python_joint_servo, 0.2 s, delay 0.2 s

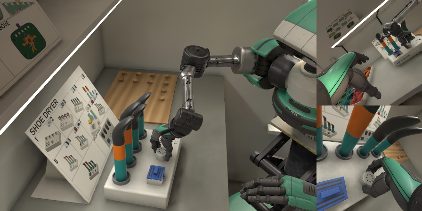R joints 113 22 -100 80 75 -114 139, 591 -149 75, 0 0 -100, 7 -100 0, 38, tips 15 20 124, 24 72 125, 6 72 125, -10 43 56, -22 42 51. L joints 33 45 12 114 93 -66 -29, 553 246 201, 41 -46 -79, -52 59 -62, 96, tips 15 12 123, 21 -106 124, 4 -106 125, -13 -107 122, -28 -104 102. Torso joints 141. Base. Camera 1035 565 806, -43 -72 -54, -86 51 1
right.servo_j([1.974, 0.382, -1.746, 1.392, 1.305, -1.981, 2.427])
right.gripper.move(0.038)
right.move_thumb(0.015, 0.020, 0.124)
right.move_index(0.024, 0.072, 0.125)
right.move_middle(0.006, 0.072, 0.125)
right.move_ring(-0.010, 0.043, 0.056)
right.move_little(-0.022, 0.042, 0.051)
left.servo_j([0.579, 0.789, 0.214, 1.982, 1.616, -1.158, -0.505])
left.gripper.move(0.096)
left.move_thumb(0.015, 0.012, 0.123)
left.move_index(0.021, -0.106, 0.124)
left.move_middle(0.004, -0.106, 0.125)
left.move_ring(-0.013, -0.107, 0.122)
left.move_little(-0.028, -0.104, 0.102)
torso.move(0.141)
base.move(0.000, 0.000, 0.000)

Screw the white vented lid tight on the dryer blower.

right.servo_j([1.969, 0.375, -1.743, 1.372, 1.309, -1.983, 2.426])
right.gripper.move(0.039)
right.move_thumb(0.015, 0.018, 0.124)
right.move_index(0.024, 0.073, 0.125)
right.move_middle(0.006, 0.073, 0.125)
right.move_little(-0.021, 0.041, 0.051)
left.servo_j([0.581, 0.789, 0.212, 1.980, 1.615, -1.158, -0.505])
